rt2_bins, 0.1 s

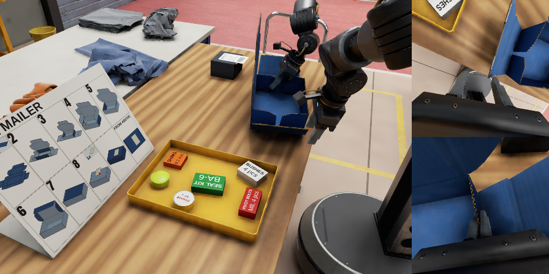R 497 -151 35, 51 3 -86, 6 -100 0, 3. L 382 253 108, 16 -23 -96, 6 -97 24, 50. Base. Camera 525 1026 635, 16 -78 -60, -98 -20 0

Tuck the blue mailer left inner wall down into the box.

0 128 128 128 128 128 128 243 144 135 129 112 127 128 138 128 128 128
